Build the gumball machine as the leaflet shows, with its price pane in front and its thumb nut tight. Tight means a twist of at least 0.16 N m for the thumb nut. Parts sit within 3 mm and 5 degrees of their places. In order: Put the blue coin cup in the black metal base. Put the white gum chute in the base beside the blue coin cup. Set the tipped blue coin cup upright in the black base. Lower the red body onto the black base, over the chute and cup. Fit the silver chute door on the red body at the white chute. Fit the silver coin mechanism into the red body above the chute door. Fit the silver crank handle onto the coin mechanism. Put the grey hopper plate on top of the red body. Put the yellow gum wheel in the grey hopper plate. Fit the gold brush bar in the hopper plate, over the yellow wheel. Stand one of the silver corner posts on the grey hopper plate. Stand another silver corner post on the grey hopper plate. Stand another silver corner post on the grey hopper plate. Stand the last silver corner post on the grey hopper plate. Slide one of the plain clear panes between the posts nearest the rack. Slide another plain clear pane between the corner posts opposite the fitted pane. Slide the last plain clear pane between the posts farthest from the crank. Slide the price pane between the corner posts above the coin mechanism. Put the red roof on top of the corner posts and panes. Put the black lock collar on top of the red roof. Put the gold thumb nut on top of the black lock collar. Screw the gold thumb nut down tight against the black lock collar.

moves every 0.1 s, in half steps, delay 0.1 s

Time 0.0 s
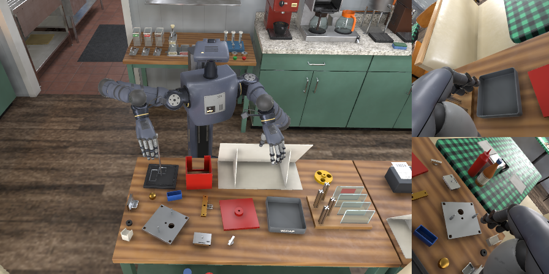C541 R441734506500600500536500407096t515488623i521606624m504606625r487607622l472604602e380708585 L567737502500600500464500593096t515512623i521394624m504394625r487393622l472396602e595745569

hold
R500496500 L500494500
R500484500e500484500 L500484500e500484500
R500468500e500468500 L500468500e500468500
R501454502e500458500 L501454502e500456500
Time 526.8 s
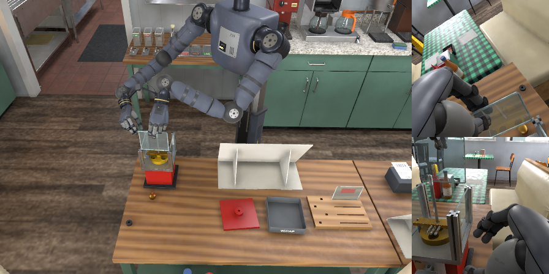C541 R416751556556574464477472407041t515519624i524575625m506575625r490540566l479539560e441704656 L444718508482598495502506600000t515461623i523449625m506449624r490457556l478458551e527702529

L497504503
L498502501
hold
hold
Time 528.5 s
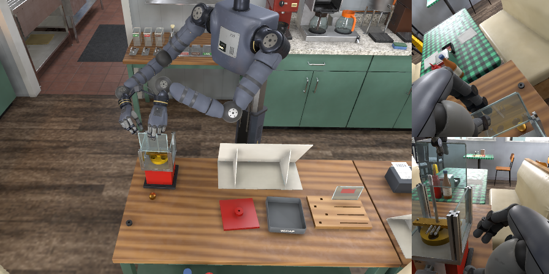C541 R416751556556574464477472407041t515519624i524575625m506575625r490540566l479539560e441704656 L442721509483598495502506600000t514461623i522449625m505449624r490457556l478458551e527703530

L503512503
L501512502500502503500
L503514500501500502500
L503516500
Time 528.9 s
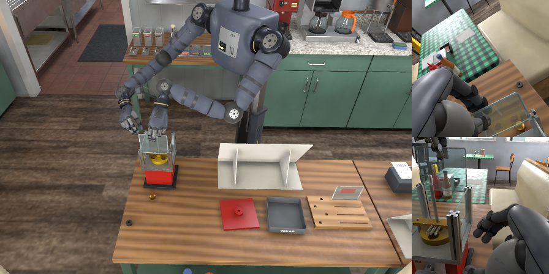C541 R416751556556574464477472407041t515519624i524575625m506575625r490540566l479539560e441704656 L443724510482598495503506600000t514461623i522449625m505449624r490457556l478458551e529704530

L498522501503500500500
L497526503
L501528502503500500500
L501528502504500499500
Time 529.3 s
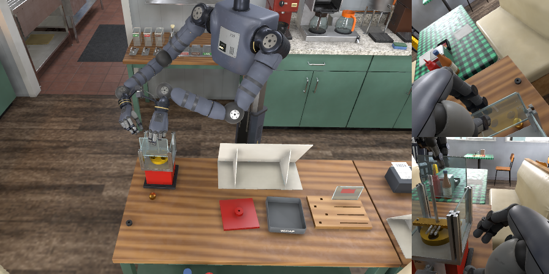C541 R416751556556574464477472407041t515519624i524575625m506575625r490540566l479539560e441704656 L443730510482598497503504600000t514461623i522449625m505449624r490457556l478458551e530705532

L503528500504500499500
L501530502504500502500
L502530499
L500528497
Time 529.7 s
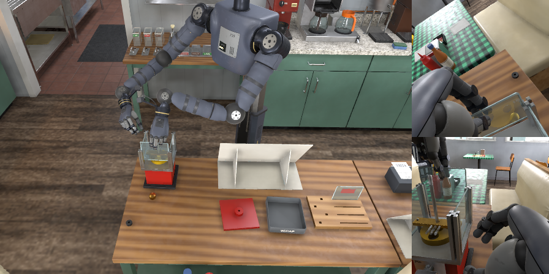C541 R416751556556574464477472407041t515519624i524575625m506575625r490540566l479539560e441704656 L443736510482598500503501600000t514461623i522449625m505449624r490457556l478458551e531707533

L499526498e503502497
L499528498502500499500
L500528500
L501528502
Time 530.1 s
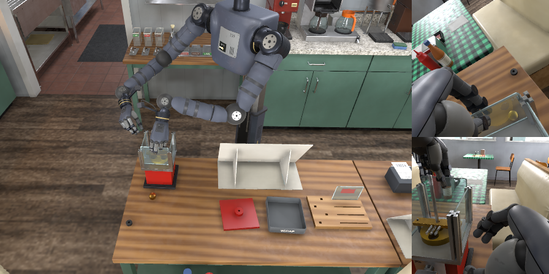C541 R416751556556574464477472407041t515519624i524575625m506575625r490540566l479539560e441704656 L443743510483598500503500600000t514461623i522449625m505449624r490457556l478458551e532708533

L504522502
L503514500
L502506499
hold
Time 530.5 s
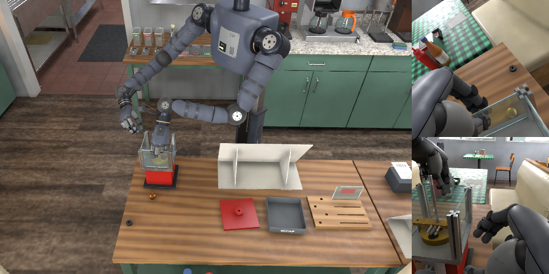C541 R416751556556574464477472407041t515519624i524575625m506575625r490540566l479539560e441704656 L443746510482598500503500600000t514461623i522449625m505449624r490457556l478458551e533709534

hold
L500502500
L502504499t501486495i499509497m500506498
Lt500495498i500503499m500502499
Lt500501500i500499500m500499500
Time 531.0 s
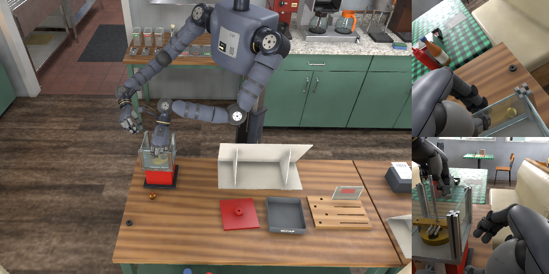C541 R416751557556574464477472407041t515519624i524575625m506575625r490540566l479539560e441704656 L443747510482598500503500600000t514462623i523449625m506449625r490457556l478458551e533709534

Lt500502500i499498500m500498500
Lt500503500i499496500m500496500
Lt500504500i499496500m500495500
Lt500509500i500487500m500489500r500500503l500502504
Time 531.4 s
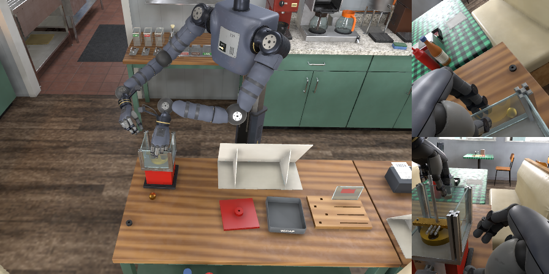C541 R416751557556574464477472407041t515519624i524575625m506575625r490540566l479539560e441704656 L443747509482598500503500600004t514465624i522447625m506446625r490457556l478458551e533709534

Li501489500r500501504l500501503
Lt501504501m501493501r500502507l501502506
Li501497500m501497501l500500503
Li501499500r500500503l500500503
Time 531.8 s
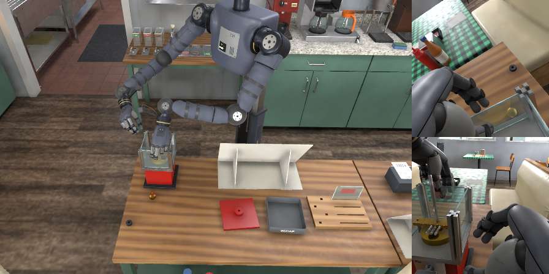C541 R416751556556574464477472407041t515519624i524575625m506575625r490540566l479539560e441704656 L443747509482598500503500600022t515472624i523435625m506436625r490459561l478460555e533709534

Lm500499500r500500502l500500502
Lr500500502
hold
Lr500500502l500500501
L501498502r500501501
L501484502
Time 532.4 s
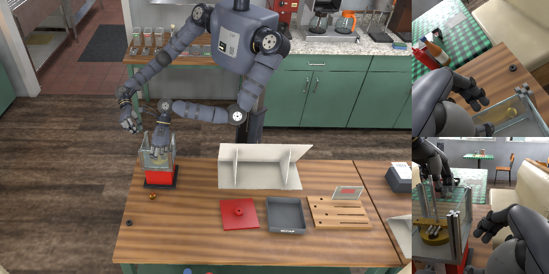C541 R416751556556574464477472407041t515519624i524575625m506575625r490540566l479539560e441704656 L443747510482598500503500600022t515472625i524435625m506435625r490459566l478460559e533709534

L502470499l501501501
L500464500
L498460501
L500456497500504500500
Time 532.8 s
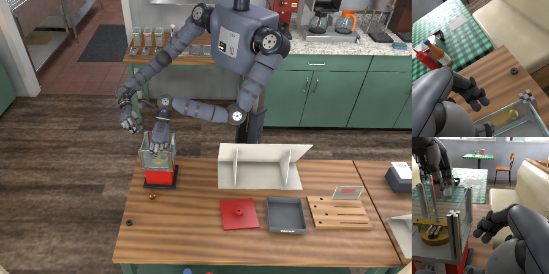C541 R416751556556574464477472407041t515519624i524575625m506575625r490540566l479539560e441704656 L443739510482598500503500600022t515472625i524435625m506435625r490460566l479461560e532708533

L507454489502508499500
L530448473502512499500e524492463
L548444464499514498500
L536464474499510498500
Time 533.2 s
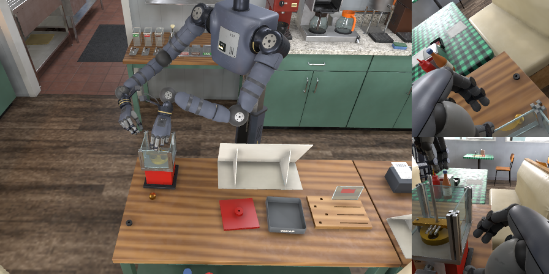C541 R416751557556574464477472407041t515519624i524575625m506575625r490540566l479539560e441704656 L449728505483599501511500599022t515472625i524435625m506434625r490460566l479461560e537706526

L514490492
hold
L497500503
hold
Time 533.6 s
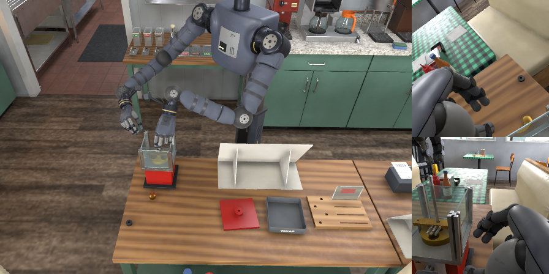C541 R416751557556574464477472407041t515519624i524575625m506575625r490540566l479539560e441704656 L450726504484599502513500599022t515472625i524435625m506434625r490460566l479461560e538706525

hold
L503500497
L503500497
hold
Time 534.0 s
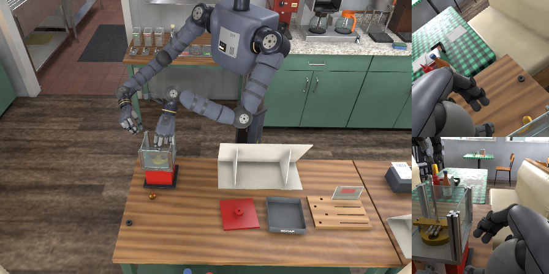C541 R416751556556574464477472407041t515519624i524575625m506575625r490540566l479539560e441704656 L451726503484599502513500599022t515472625i524435625m506434625r490460566l479461560e538706525

hold
L539488482502504499500
L580478462500510497500
L597476455500512497500e587502456
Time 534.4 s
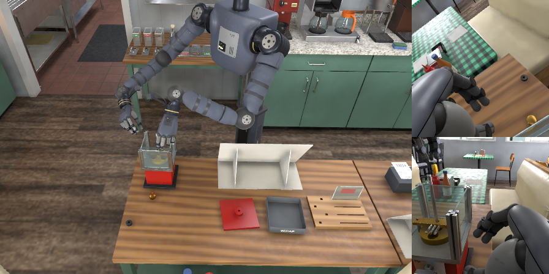C541 R416751557556574464477472407041t515519624i524575625m506575625r490540566l479539560e441704656 L459724500485599502516500599022t515472625i524435625m506434625r490460566l479461560e546707521

L596480456500510497500
L593488459500508497500
L591496463500506497500
L591502463499504498500
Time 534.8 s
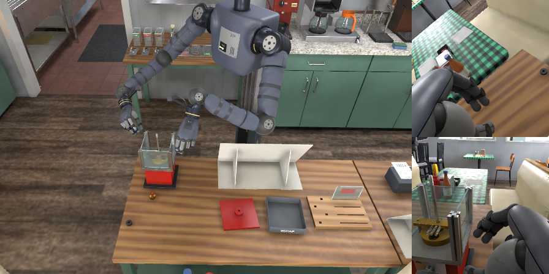C541 R416751556556574464477472407041t515519624i524575625m506575625r490540566l479539560e441704656 L480721490486599503522500597022t515472625i524435625m506434625r490460566l479461560e566707514

L594504458499502498500e601482483
L597502458500502497500
L598502460
L598502462
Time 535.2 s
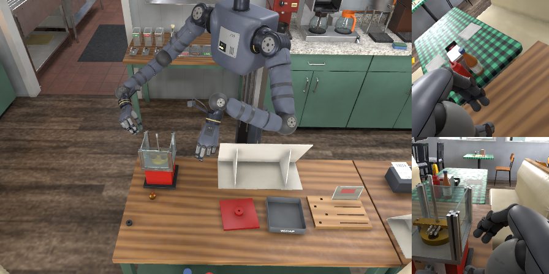C541 R416751556556574464477472407041t515519624i524575625m506575625r490540566l479539560e441704656 L501722481487599503524500597022t515472625i524435625m506434625r490460566l479461560e589702512

L599500464499502498500
L599498467
L597498468500502497500
L600500474
